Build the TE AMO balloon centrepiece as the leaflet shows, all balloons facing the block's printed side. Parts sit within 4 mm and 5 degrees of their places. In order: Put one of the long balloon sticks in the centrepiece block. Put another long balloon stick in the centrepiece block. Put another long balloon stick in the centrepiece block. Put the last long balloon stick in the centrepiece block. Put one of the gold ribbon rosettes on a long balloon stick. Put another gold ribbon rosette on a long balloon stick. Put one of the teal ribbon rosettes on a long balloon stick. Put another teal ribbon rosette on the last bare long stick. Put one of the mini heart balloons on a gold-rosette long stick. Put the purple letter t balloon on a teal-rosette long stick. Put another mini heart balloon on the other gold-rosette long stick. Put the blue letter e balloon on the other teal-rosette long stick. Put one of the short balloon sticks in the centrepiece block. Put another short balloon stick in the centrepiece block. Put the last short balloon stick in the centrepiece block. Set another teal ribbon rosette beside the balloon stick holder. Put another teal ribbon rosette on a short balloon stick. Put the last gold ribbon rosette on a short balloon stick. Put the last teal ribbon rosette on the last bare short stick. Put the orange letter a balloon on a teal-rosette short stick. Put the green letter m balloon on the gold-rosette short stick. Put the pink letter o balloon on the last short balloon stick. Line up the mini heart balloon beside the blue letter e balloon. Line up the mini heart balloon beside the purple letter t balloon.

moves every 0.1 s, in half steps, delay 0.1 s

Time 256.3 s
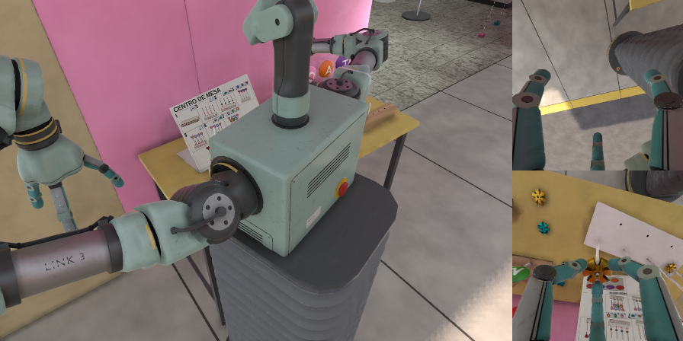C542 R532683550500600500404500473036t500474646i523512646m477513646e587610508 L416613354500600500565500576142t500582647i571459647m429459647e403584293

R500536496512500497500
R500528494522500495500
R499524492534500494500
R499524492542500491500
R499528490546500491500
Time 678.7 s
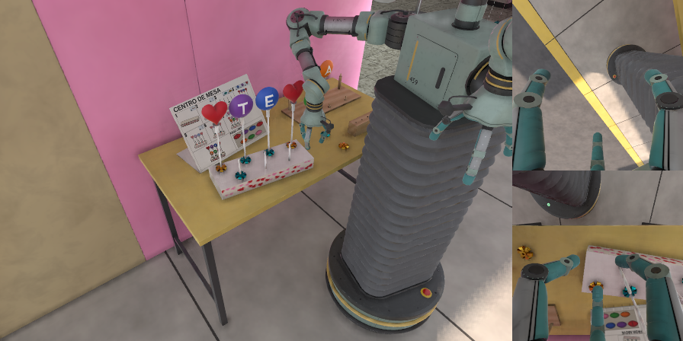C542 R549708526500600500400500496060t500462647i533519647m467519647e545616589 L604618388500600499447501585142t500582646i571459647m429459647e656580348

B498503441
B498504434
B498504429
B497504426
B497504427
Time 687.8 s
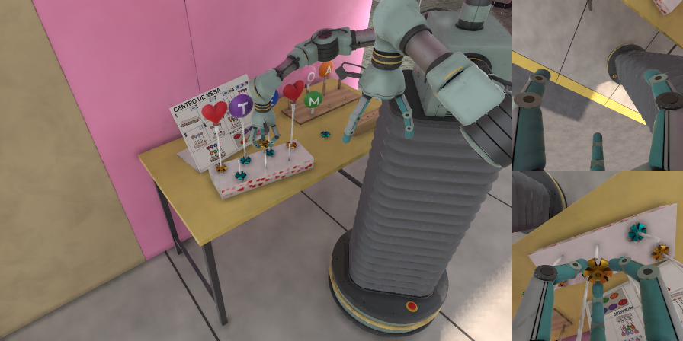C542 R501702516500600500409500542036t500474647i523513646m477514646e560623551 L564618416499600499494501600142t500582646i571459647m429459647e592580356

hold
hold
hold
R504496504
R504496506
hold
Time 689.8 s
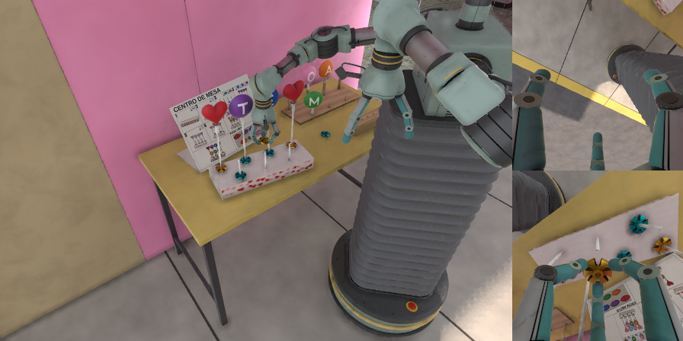C542 R502702520500600500410500544036t500474647i523513646m477514646e560622555 L564618416500600499494501600142t500582646i571459647m429459647e592580356

hold
hold
hold
hold
R503508492
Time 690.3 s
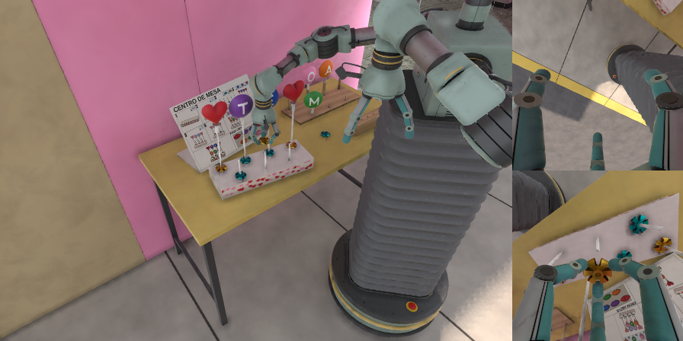C542 R502702520500600500410500544036t500474647i523513646m477514646e560622555 L564618416499600499494501600142t500582646i571459647m429459647e592580356

R505518480
R504526474
R504528476
R503526484
R503524492
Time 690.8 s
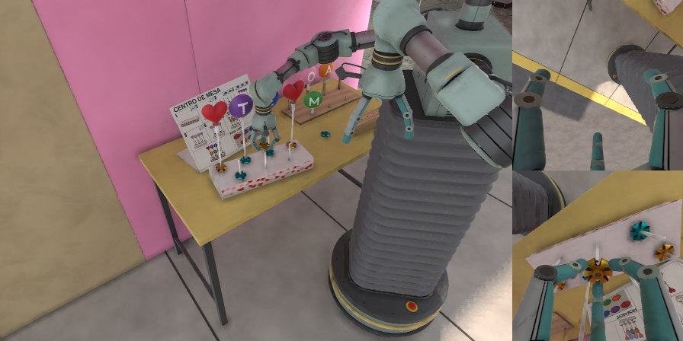C542 R502706516500600500410500544036t500474647i523513646m477514646e560625551 L564618416500600499494501600142t500582646i571459647m429459647e592580356

R504520498
R504516502
R504512502
hold
hold
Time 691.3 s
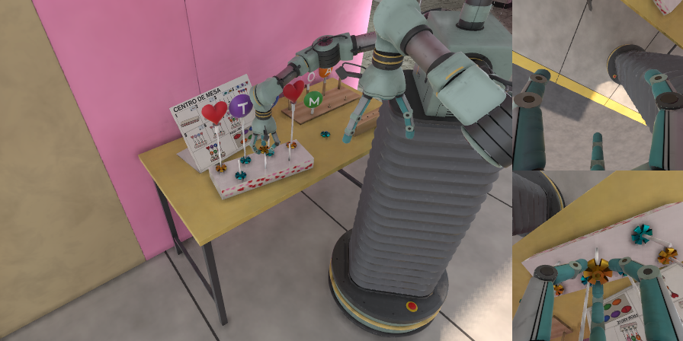C542 R502709515500600500410500544036t500475646i523513645m478513645e561628549 L564618416499600499494501600142t500582646i571459647m429459647e592580356

hold
hold
R506506502
hold
hold
hold
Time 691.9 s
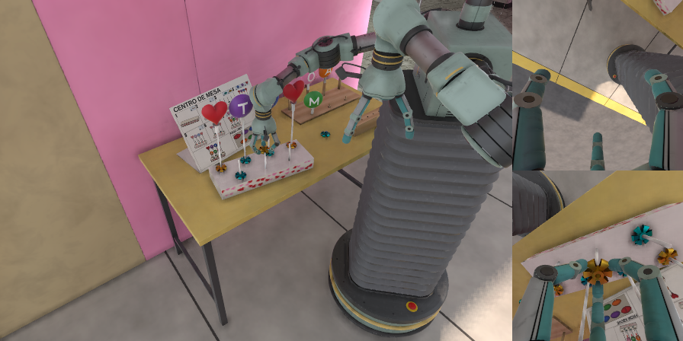C542 R502709515500600500410500544035t500475646i523513645m478513645e561628548 L564618416500600499494501600142t500582646i571459647m429459647e592580356

R506494504
R506480506
R505468512
R501456518
R502450526e497466522
R502452532
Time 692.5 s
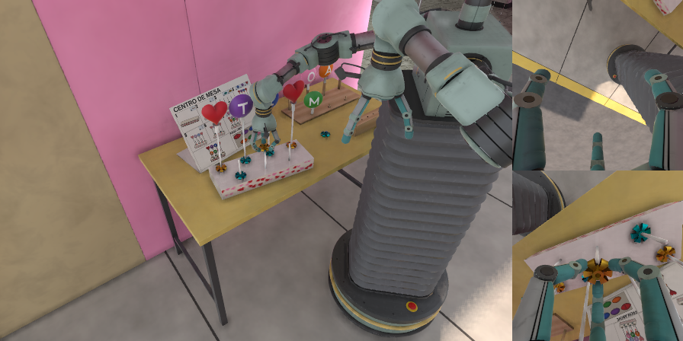C542 R502706516500600500410500544036t500475646i523513646m477513646e560626551 L564618416500600499494501600142t500582646i571459647m429459647e592580356

R504470528
R503492520
R503504510
hold
hold
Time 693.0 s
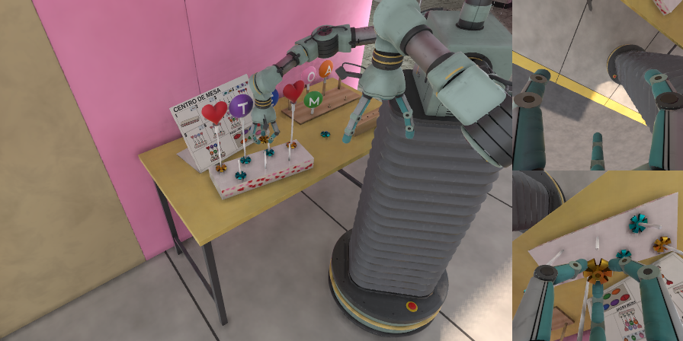C542 R502701521500600500410500544036t500475646i523513646m477513646e560622555 L564618416499600499494501600142t500582646i571459647m429459647e592580356

R504498502
hold
hold
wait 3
R506478498
R506466494498498500500
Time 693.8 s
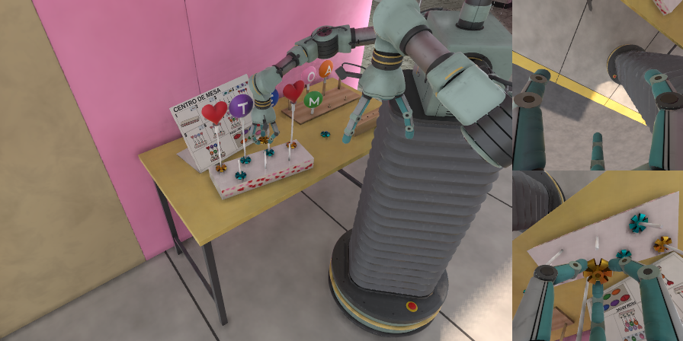C542 R501702521500600500410500544036t500475646i523513646m477513646e560622555 L564618416499600499494501600142t500582646i571459647m429459647e592580356

R506482496
R504510498
R504522502500500500500
hold
hold
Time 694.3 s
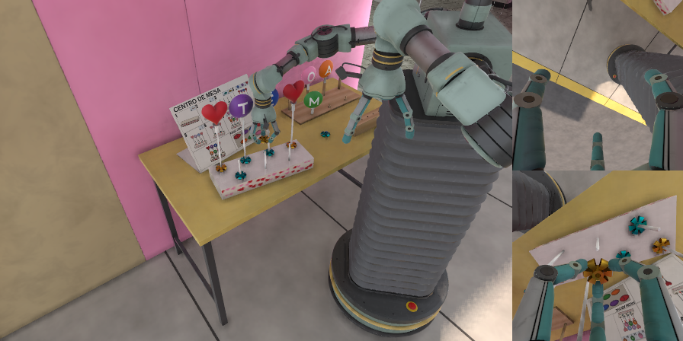C542 R502701520500600499410500543036t500475646i523513646m477513646e560622555 L564618416499600499494501600142t500582646i571459647m429459647e592580356

hold
hold
hold
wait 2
R505508488
R508520473
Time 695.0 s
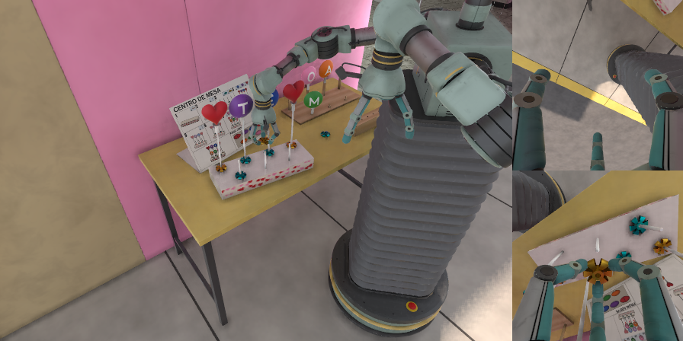C542 R502702520500600499410500543036t500475646i523513646m477513646e560623555 L564618416499600499494501600142t500582646i571459647m429459647e592580356

R510530467
R510530473502502502500
R509522483
hold
hold
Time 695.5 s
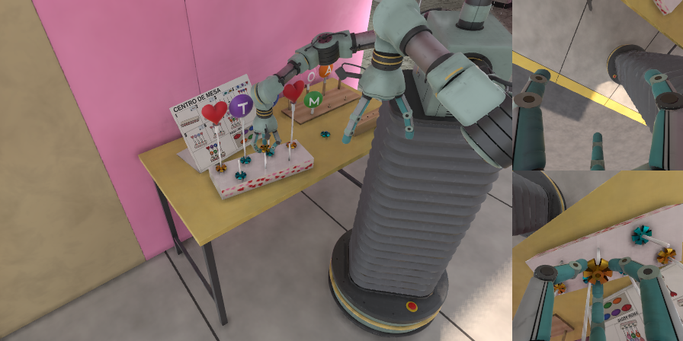C542 R503708515500600500410500544036t500475646i523513646m477513646e560626550 L564618416500600499494501600142t500582646i571459647m429459647e592580356

hold
hold
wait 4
R502502504
R500506504498498498500
R500510504
